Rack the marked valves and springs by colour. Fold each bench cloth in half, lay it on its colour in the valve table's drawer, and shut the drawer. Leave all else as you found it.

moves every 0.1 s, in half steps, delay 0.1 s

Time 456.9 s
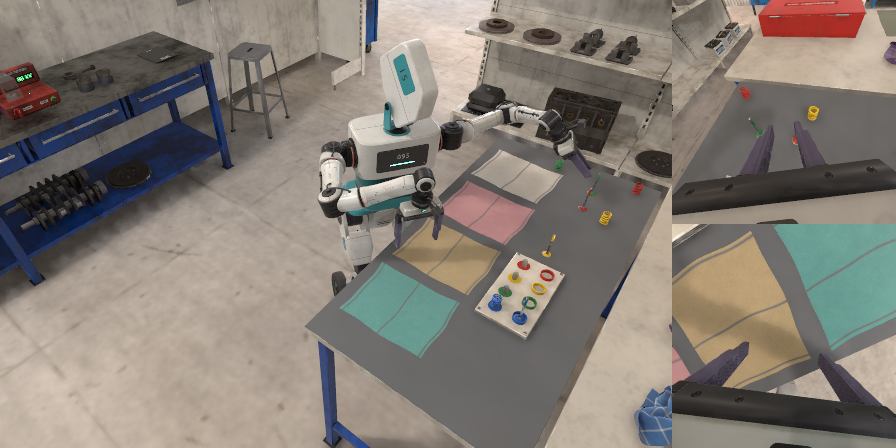C543 R565785534500600500403500474128e494742538 L738765603567571477467500406038e678748686

L547520560500484500500e488508521
L531532538500490500500e489508517
L516534518501496498497
L506530505
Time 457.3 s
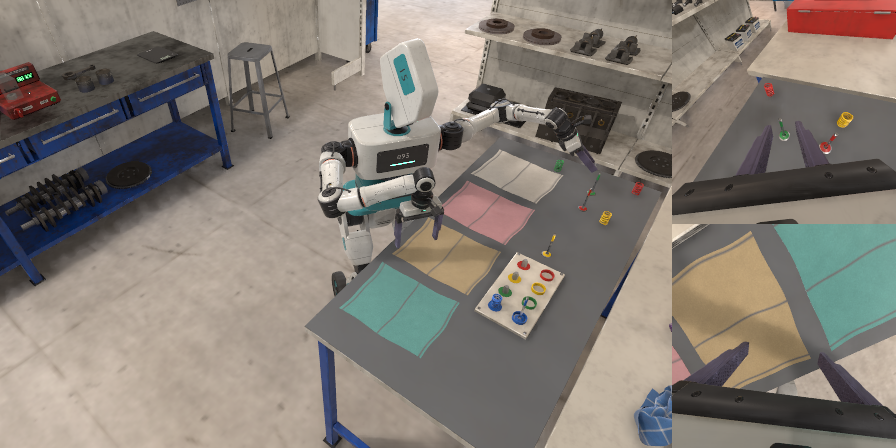C543 R565785534500600500403500474128e494742538 L748769616569571484478500402043e674749692

L500516497500500500500
L498504499
hold
hold
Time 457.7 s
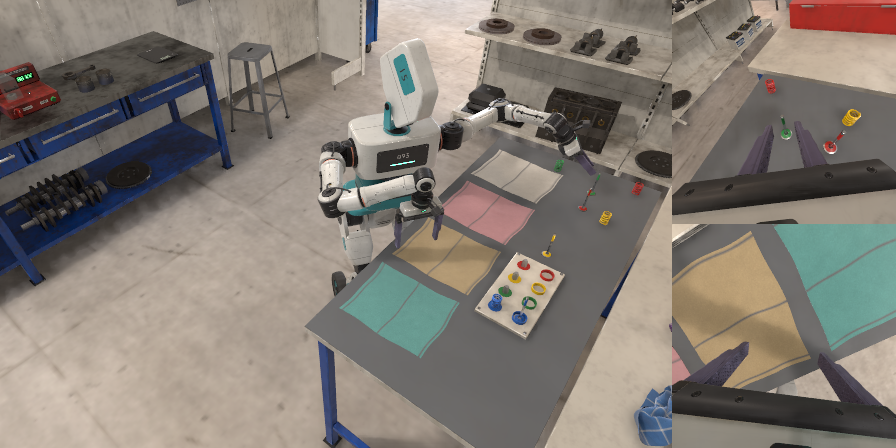C543 R565785534500600500403500474128e494742538 L749773617569571485479500402040e673749693

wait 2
L510508498500500500503
L517518496500500500494
L524526494
L528530492500500500492
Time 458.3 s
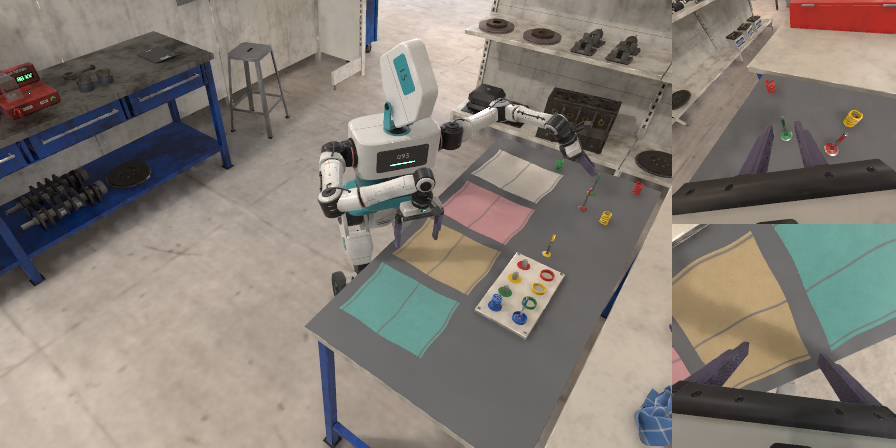C543 R565785534500600500403500474128e494742538 L750775616569571485479500402040e674748693

L529532493
L528530495500500500492
L524526496500500500497
L519522495
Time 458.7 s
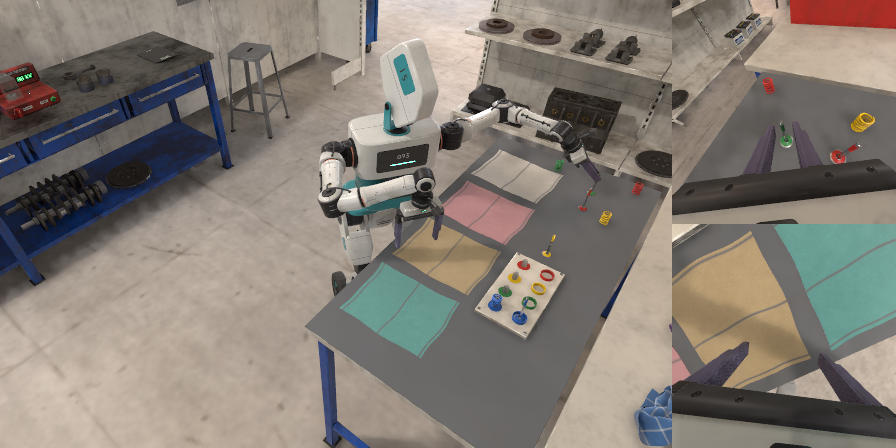C543 R565785534500600500403500474128e494742538 L757783615569571485479500402032e676748690

L511512496
L503504500
hold
hold
hold
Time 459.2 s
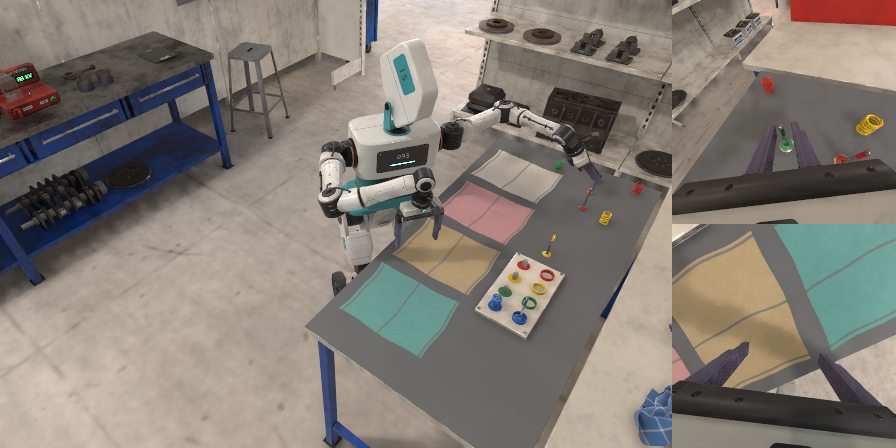C543 R565785534500600500403500474128e494742538 L759785614569571485479500402028e676748689

hold
L500500500500500500492
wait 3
L500500500500500500492
L500500500500500500492
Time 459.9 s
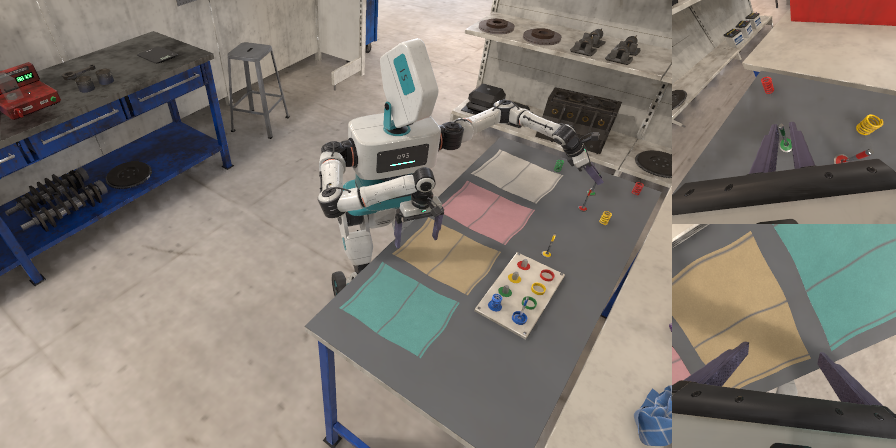C543 R565785534500600500403500474128e494742538 L759785614569571485479500402017e676748689

L500500500500500500493
L500500500500500500495
hold
L500500500500500500497
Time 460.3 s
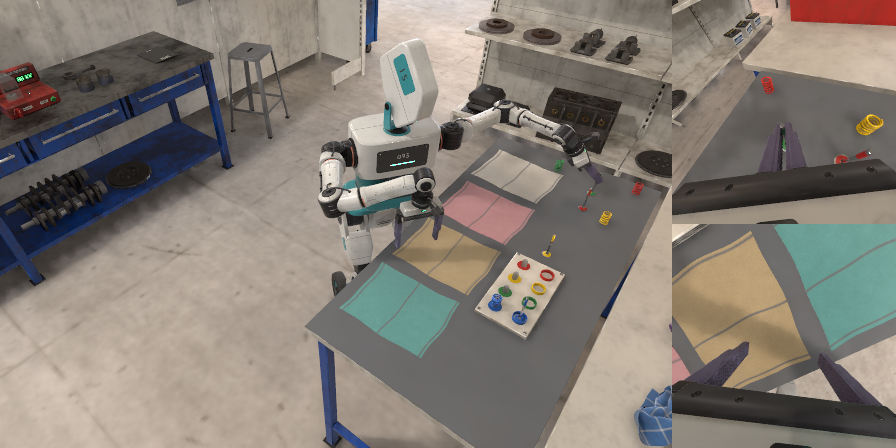C543 R565785534500600500403500474128e494742538 L759785614569571485479500402006e676748689

hold
hold
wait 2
L500484500
L500466500
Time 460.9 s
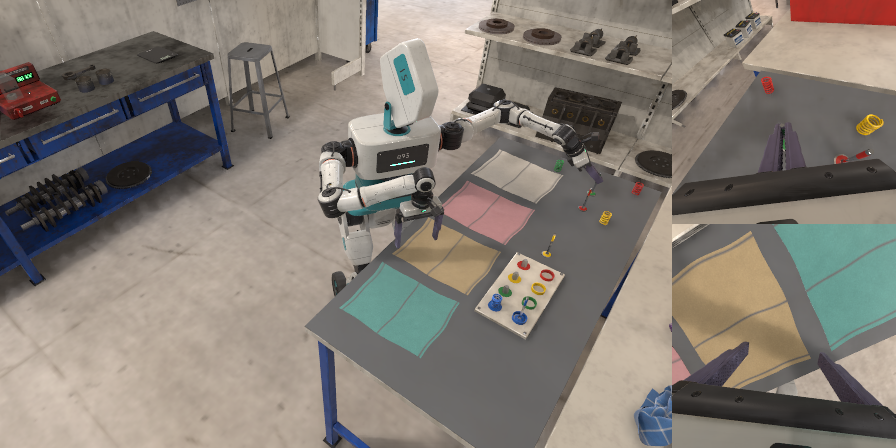C543 R565785534500600500403500474128e494742538 L759785614569571485479501402005e676748689

L500448503
L503432503
L502424501e513506482
L497422500
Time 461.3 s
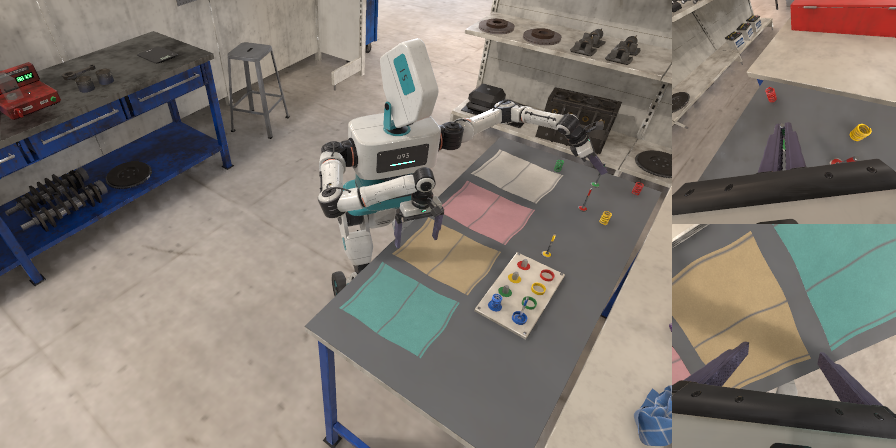C543 R565785534500600500403500474128e494742538 L759770615568571485478500402005e678748686

L494422495
L487424484501502498500
L471442460501510498500
L452466436498516499500
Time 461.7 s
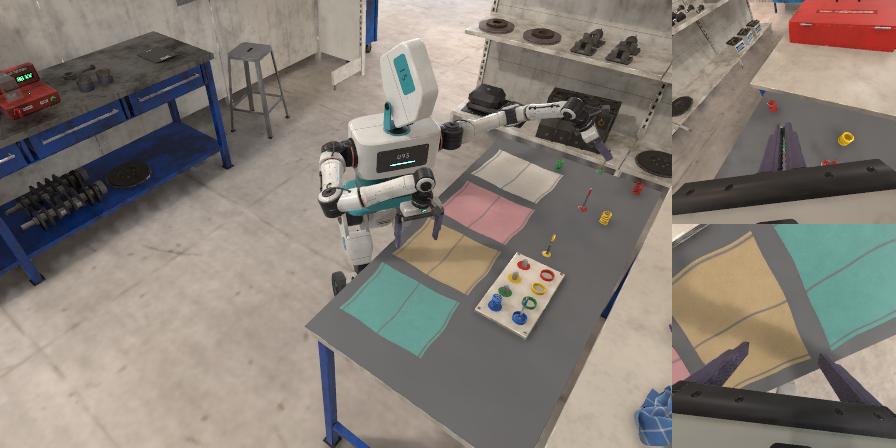C543 R565785534500600500403500474128e494742538 L756755610568571483475501403005e682747679

L440484422498518499500
L437494419500520500500
L436498418500520500500
L433500418500520500500
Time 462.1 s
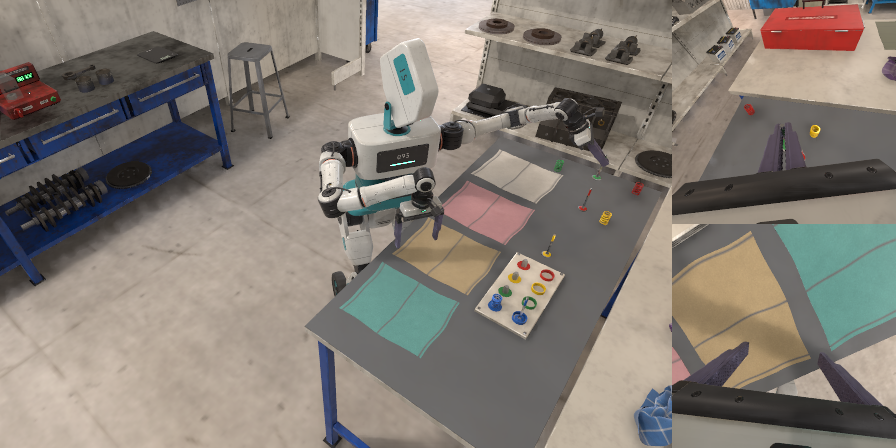C543 R565785534500600500403500474128e494742538 L744752595566571474463501407005e684747674

L433500418500520500500
L436502418500520500500
L436502418499522502500
L436502418499522502500
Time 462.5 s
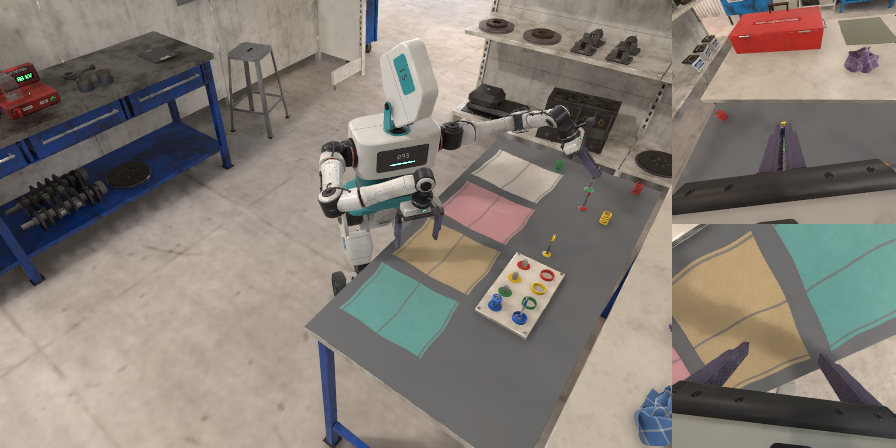C543 R565785534500600500403500474128e494742538 L729753577561570465449501414005e687746666

L437502419500520500500
L437500419500520500500
L436498418500522500500
L436498418500522500500e500490440
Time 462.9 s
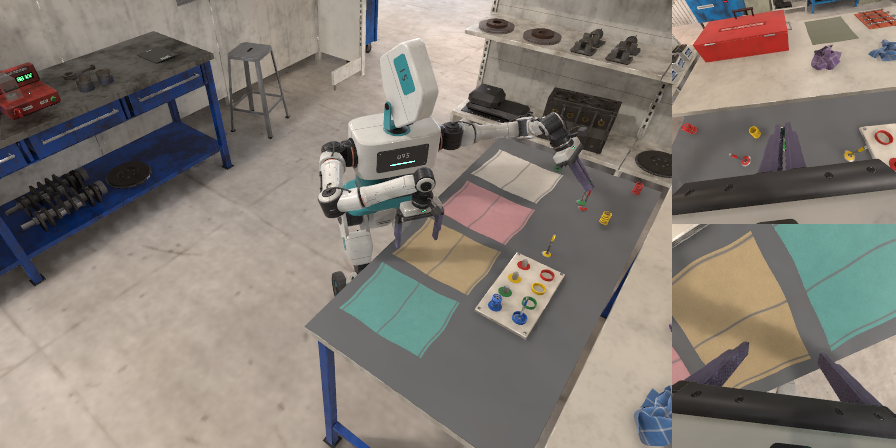C543 R565785534500600500403500474128e494742538 L713753557554571454435501424005e689746650

L436498418500520500500e500492438
L434494419499520502500e497496435
L434500419499520502500e494498438
L434502419498520499500e490496434
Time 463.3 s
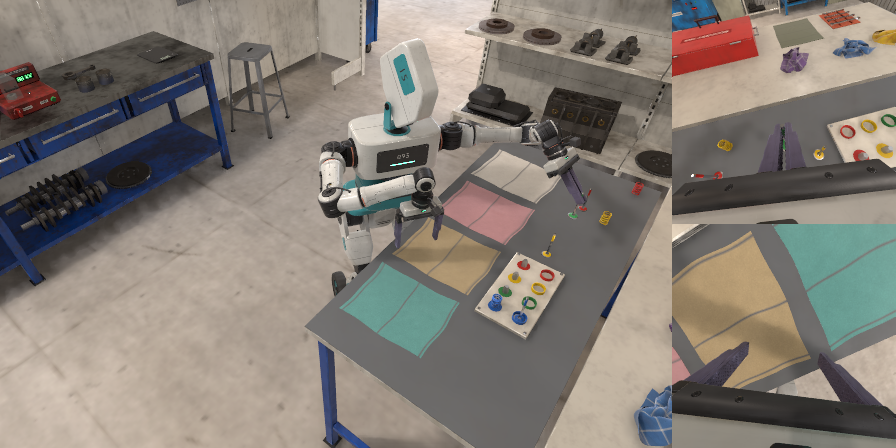C543 R565785534500600500403500474128e494742538 L699752539546571447424500435005e688744635

L433502418498520499500e487496434
L433500418500522500500e484494438
L433502421500520500500
L433506421497520500500
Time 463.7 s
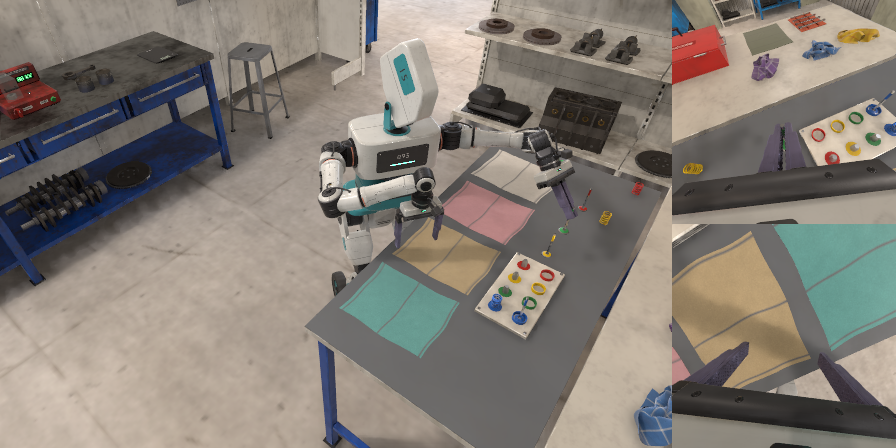C543 R565785534500600500403500474128e494742538 L686753523538571441416501446005e686744624

L434510419497520500500
L437514416500518500500
L440520416500518500500
L443526419498518499500
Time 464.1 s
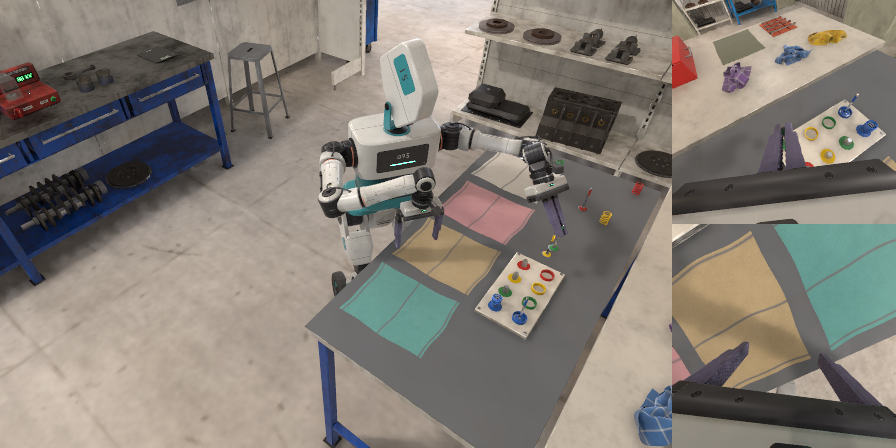C543 R565785534500600500403500474128e494742538 L671755504529571436409501459005e680744609

L444528420498516499500
L443528419497516500500e461504447
L441528417497518500500e460502451
L446528421498516499500
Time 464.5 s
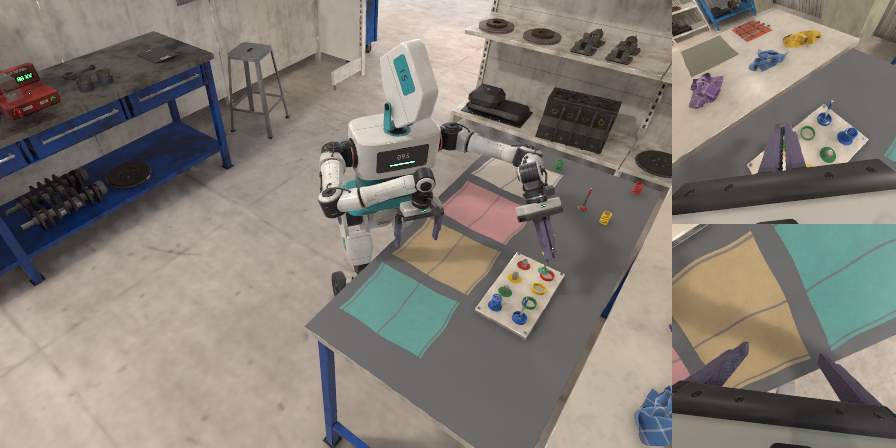C543 R565785534500600500403500474128e495742538 L659762486521571433404501471005e672745597

L456536434500512500500
L467544452497510500500
L482540472497506500500
L493534486
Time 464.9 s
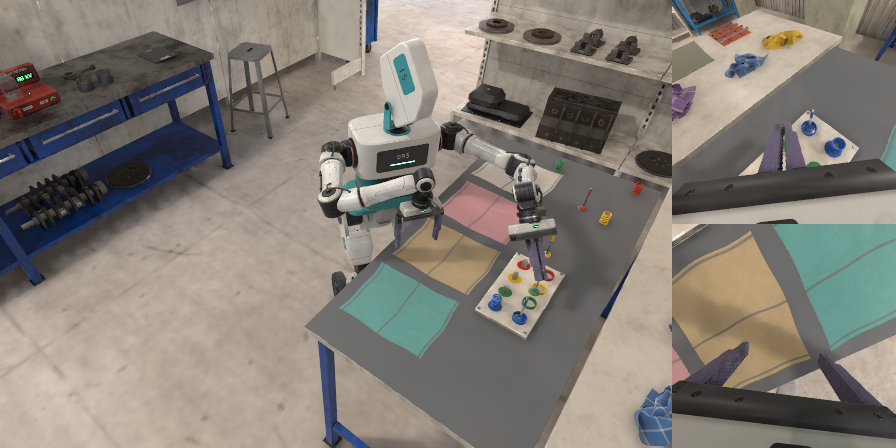C543 R565785534500600500403500474128e494742538 L649771473515571431402501480005e662748587

L495530493
L495526496
L497514497
hold
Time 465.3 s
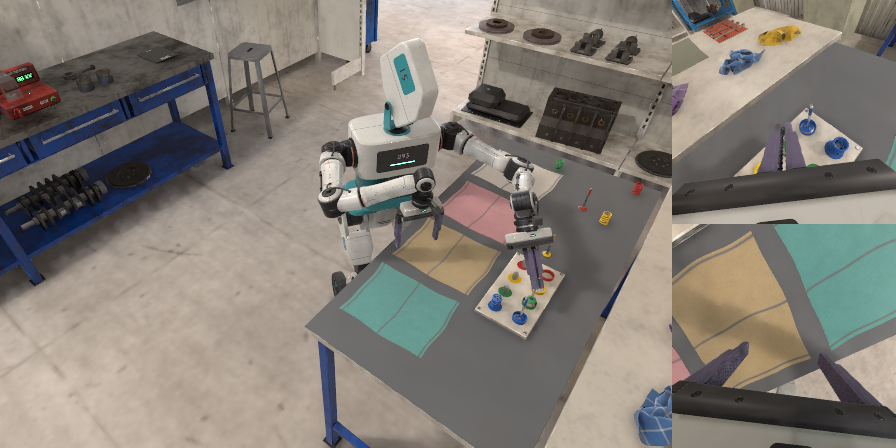C543 R565785534500600500403500474128e494742538 L648777472515571431402500480005e662751587

hold
hold
L502504504
L502510507
L502514507
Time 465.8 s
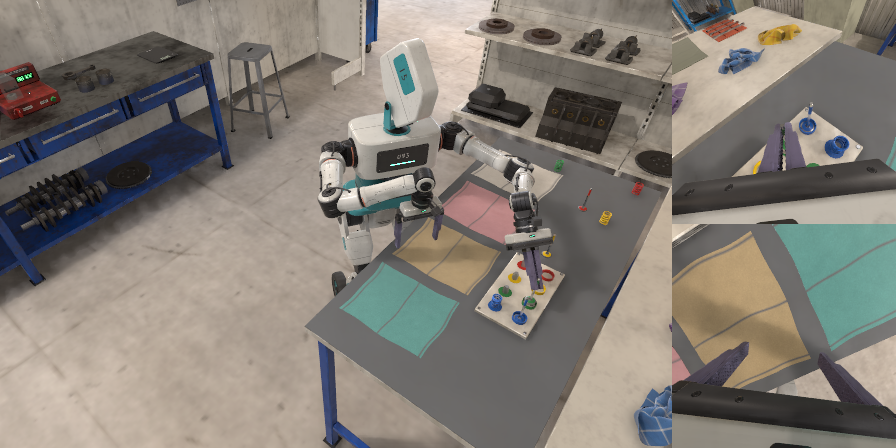C543 R565785534500600500403500474128e494742538 L648778472515571431402500480005e663752587

L502516504
L502518501
L500518500
L500514503
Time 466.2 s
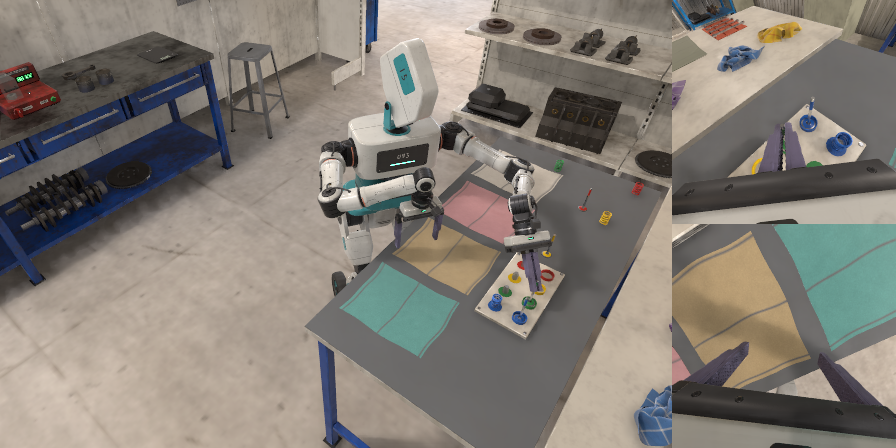C543 R565785534500600500403500474128e494742538 L649781473515570430402500480005e663753588

hold
hold
L499502502503500500528
hold
hold
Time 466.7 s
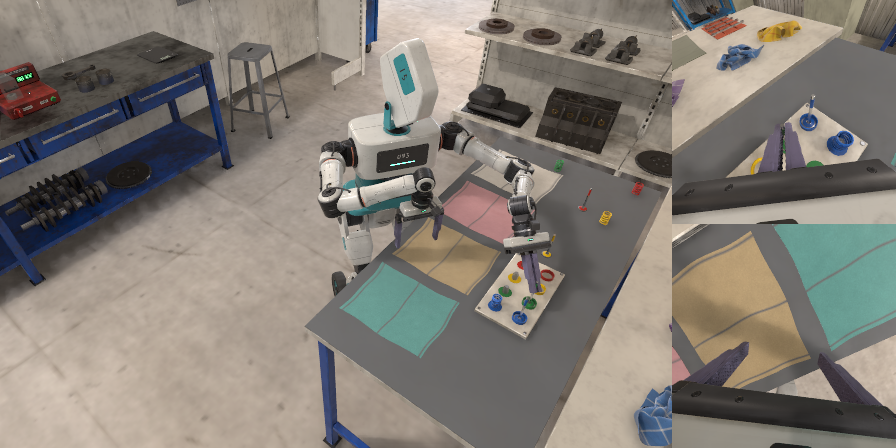C543 R565785534500600500403500474128e494742538 L649782473515570430402500480005e663754588

hold
hold
L500498500
hold
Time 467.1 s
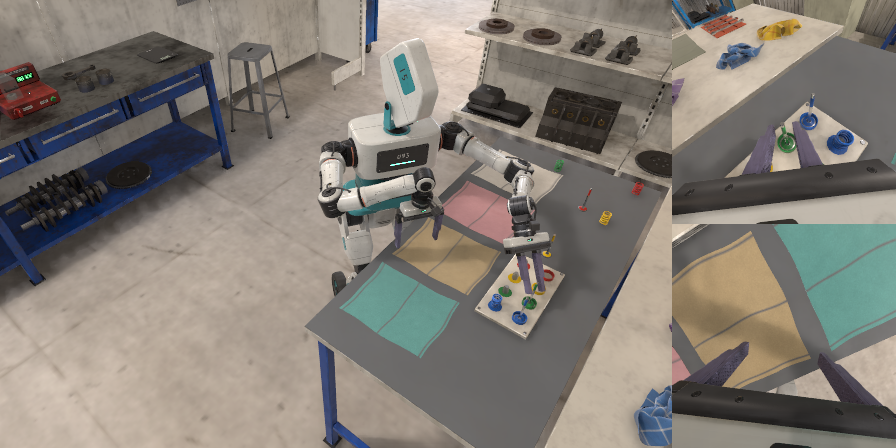C543 R565785534500600500403500474128e494742538 L649782473515571431402501480033e663754588

hold
L500500500
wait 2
L499488504
L498476509
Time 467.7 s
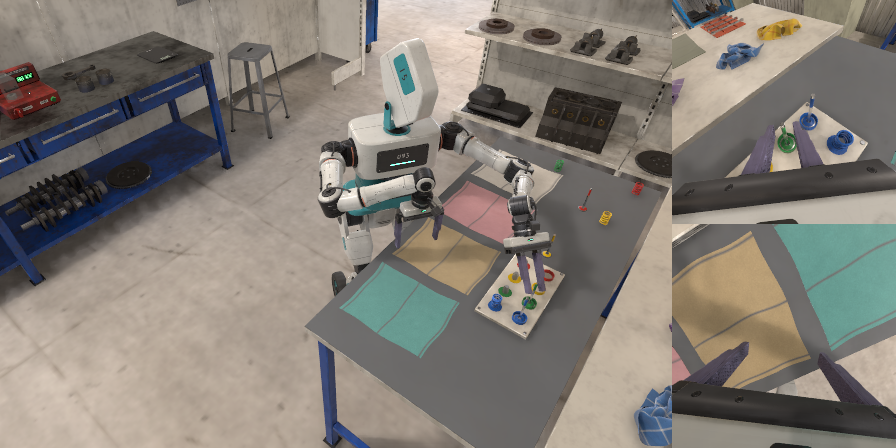C543 R565785534500600500403500474128e494742538 L649782473515571431402501480033e663754588

L497462516
L497454519e509476508
L501452527e515474510
L508456538500498500504e520482519
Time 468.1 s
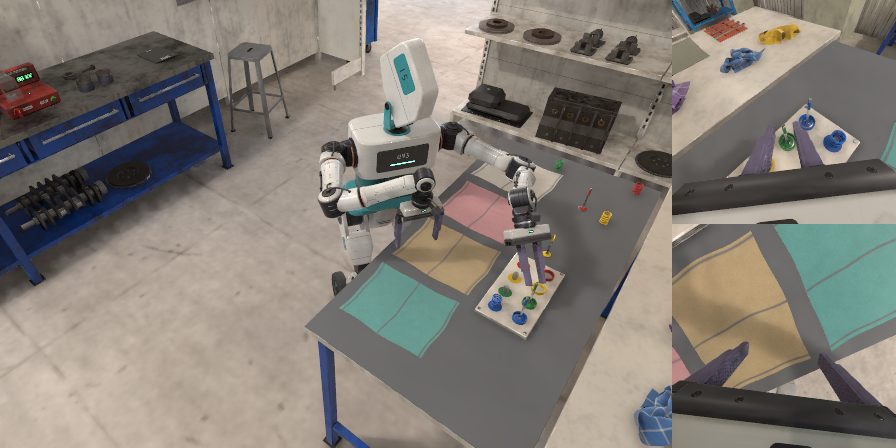C543 R565785534500600500403500474128e494742538 L648774476515571431402501480033e665750589

L522470555500494500500e535488537
L536486572502492501500e546500551
L544496581502492501500e550508562
L545500584502490501500e547506565
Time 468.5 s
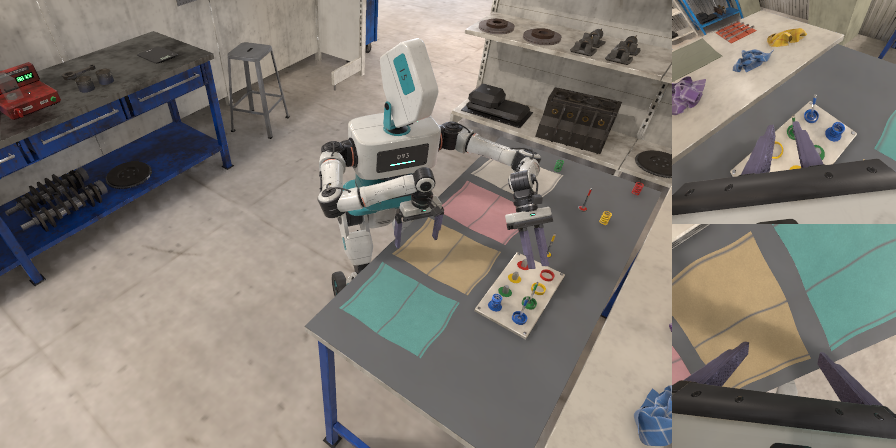C543 R565785534500600500403500474128e494741538 L653767488517570431403501476033e672748597

L545500584500490500500e543502567
L542498584501492498500
L542498584503492500500
L542498584502490501500
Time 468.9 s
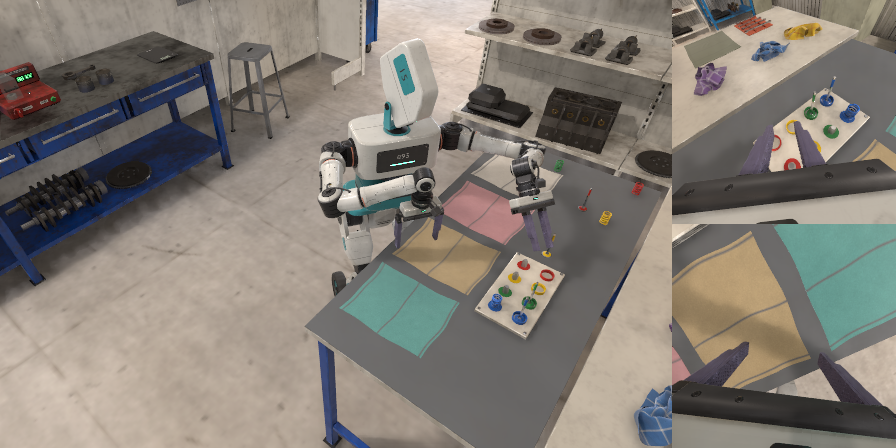C543 R565785534500600500403500474128e494742538 L662767506522570432405501470037e682749612

L542500584502490501504
L545500584502490501500
L540498583502492501500
L536502579503492500500
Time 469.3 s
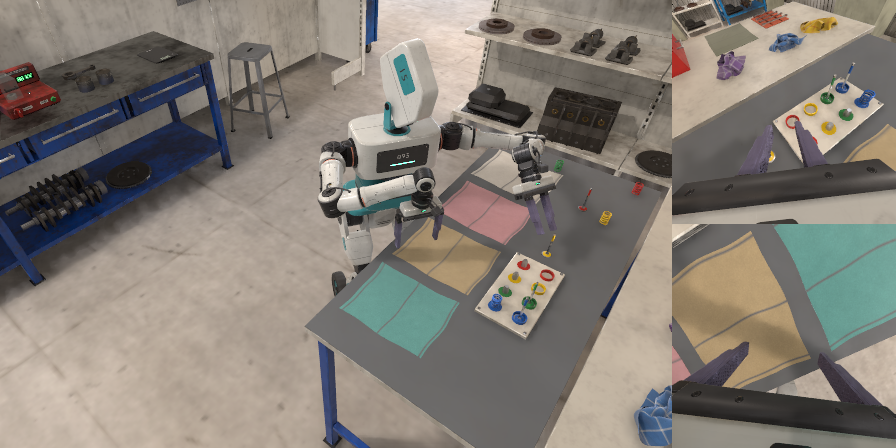C543 R565785534500600500403500474128e494742538 L673766527527570434407500462041e688749634

L530516558503494500500
L520532535502496501500
L512534517
L503530505500498500503
